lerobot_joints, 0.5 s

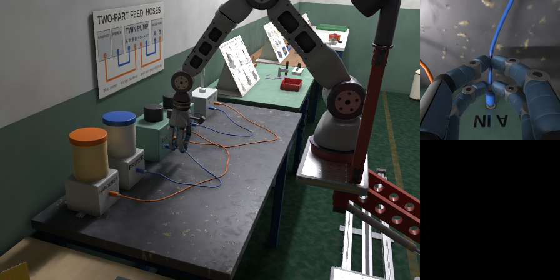R joints -12 38 109 -1 30 -78, 806 110 57, 6 0 -100, -1 100 0, 0, tips 19 -6 148, 18 9 148, -18 9 146, -18 -10 146. Torso joints 430. Base. Camera 281 1323 654, 29 -87 -39, -94 -33 4
{"j1.pos": -11.9, "j2.pos": 37.7, "j3.pos": 109.0, "j4.pos": -1.0, "j5.pos": 30.1, "j6.pos": -77.6, "grip.pos": 0, "thumb_x.pos": 18.6, "thumb_y.pos": -6.5, "thumb_z.pos": 147.7, "index_x.pos": 18.4, "index_y.pos": 8.8, "index_z.pos": 147.5, "middle_x.pos": -18.4, "middle_y.pos": 9.2, "middle_z.pos": 146.3, "ring_x.pos": -18.4, "ring_y.pos": -9.9, "ring_z.pos": 146.1, "t1.pos": 430.0, "forward.pos": 0.0, "left.pos": 0.0, "turn_left.pos": 0.0}

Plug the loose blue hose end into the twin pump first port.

{"j1.pos": -11.6, "j2.pos": 38.6, "j3.pos": 107.1, "j4.pos": -0.9, "j5.pos": 31.0, "j6.pos": -77.9, "grip.pos": 0, "thumb_x.pos": 18.6, "thumb_y.pos": 6.3, "thumb_z.pos": 141.7, "index_x.pos": 18.4, "index_y.pos": -8.1, "index_z.pos": 139.6, "middle_x.pos": -18.4, "middle_y.pos": -4.5, "middle_z.pos": 140.4, "ring_x.pos": -18.4, "ring_y.pos": 3.0, "ring_z.pos": 140.3, "t1.pos": 429.9, "forward.pos": 0.0, "left.pos": -0.2, "turn_left.pos": 0.0}
